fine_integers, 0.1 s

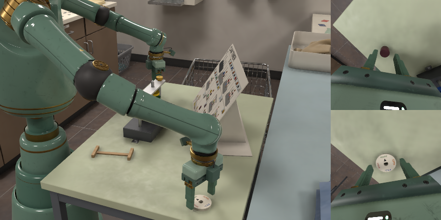R 458 -558 25, 0 0 -100, 86 51 0, 76. L 496 213 48, 0 0 -100, 14 -99 0, 46. Base. Camera 189 -1278 662, 20 87 -44, 97 -23 0
45802,-55756,2502,-15555,-27289,22,7555,49599,21279,4786,31337,2148,26,4557,0,0,0

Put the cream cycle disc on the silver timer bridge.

45784,-55678,1933,-15553,-27296,21,7555,49606,21293,4781,31337,2150,24,4557,8,-5,-2
